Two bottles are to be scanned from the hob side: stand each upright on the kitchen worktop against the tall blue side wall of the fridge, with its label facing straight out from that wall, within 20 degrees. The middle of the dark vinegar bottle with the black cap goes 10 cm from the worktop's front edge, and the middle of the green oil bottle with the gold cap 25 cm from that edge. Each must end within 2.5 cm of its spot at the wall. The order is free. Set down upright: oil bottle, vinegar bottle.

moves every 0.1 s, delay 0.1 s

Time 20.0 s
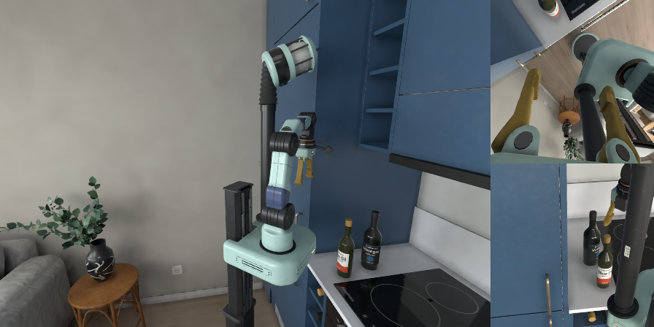C513 R557568467500600500443500418100e530525427

hold
R503504500499500499500
R508511502497499496500
R517522504494499492500
R527533507492498489470
R534541509490497486500
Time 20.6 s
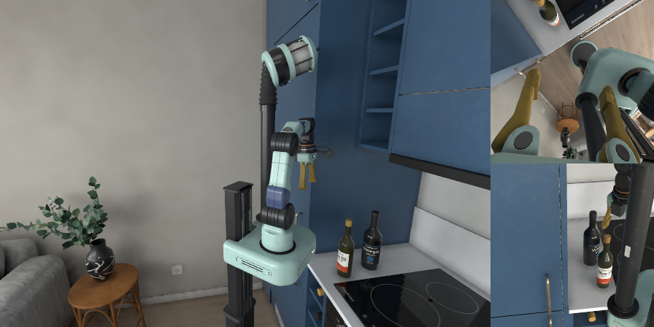C513 R562575468508599494444499417095e530526429

R537544509490496484500
R537545508490496484500
R537545508491495484500
R537546508492494483500
R536546508493494483500
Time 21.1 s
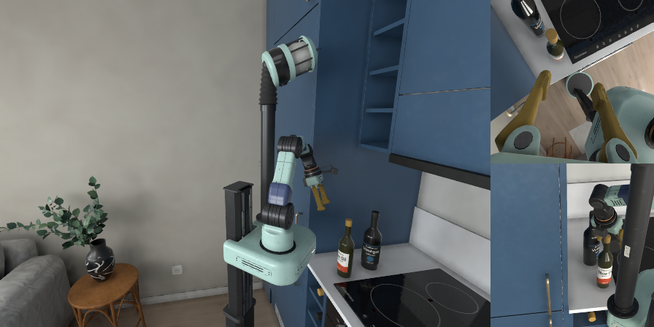C513 R582599472535591477449497414070e537530441

R535544508494493484500
R534542507495493485500
R528535506496493488500
R519525505498494492500
R510513503500496495500
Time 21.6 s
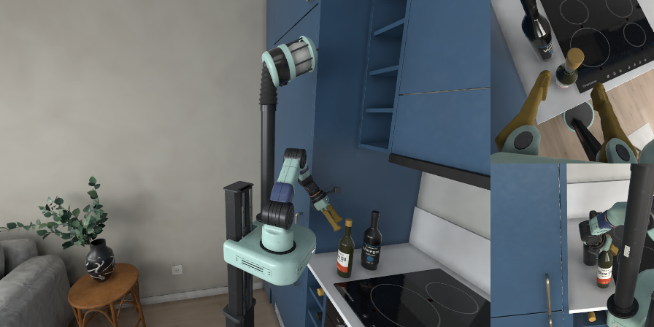C513 R598621476558576472459498409070e545543456

R504504501
hold
hold
R500500499500500499500
R502502498499501498500
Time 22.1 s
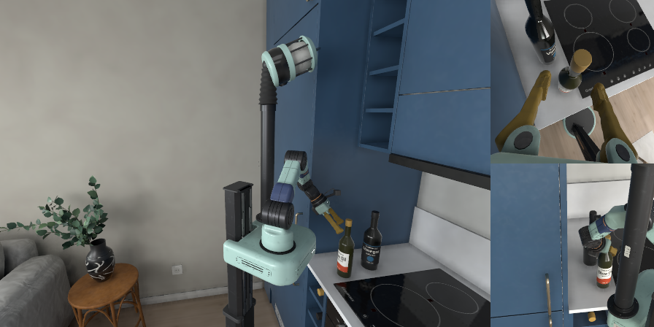C513 R600623476562574474461500408070e546545458

R505504496499501498500
R510506495501501501500
R514507494502502504485
R514504494501508502500
R511501495499512497500
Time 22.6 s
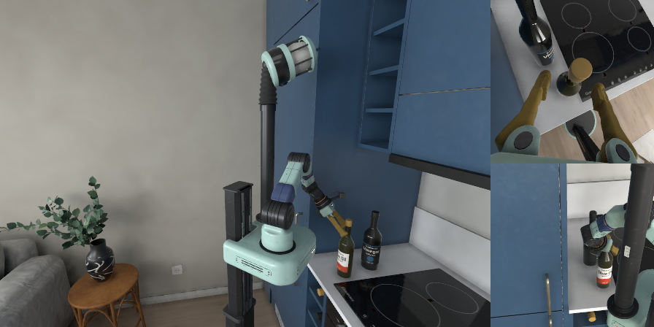C513 R605625474559575472457500410070e549547458

R507500496498510496500
R504501498498505497500
R502500498
hold
hold
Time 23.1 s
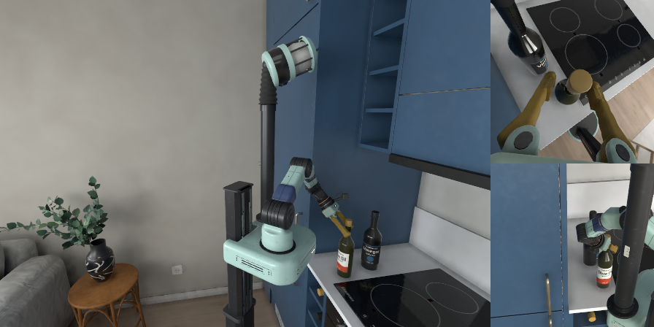C513 R608626473559572463447500415055e551552460

R500500500500500500460
R500500500500500500460
R499500500500500500460
hold
hold
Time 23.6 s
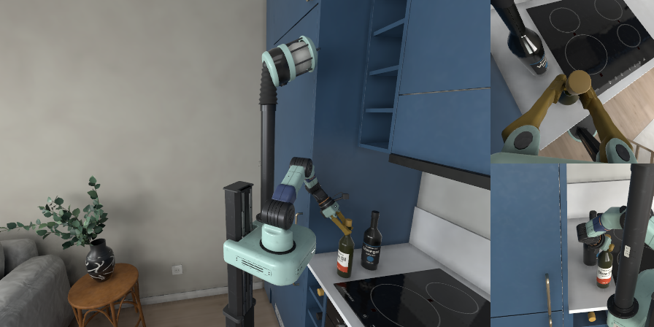C513 R608626473559572463447500415022e551552460

R500497500
R500493500
R499486500
R499483500
R498485499
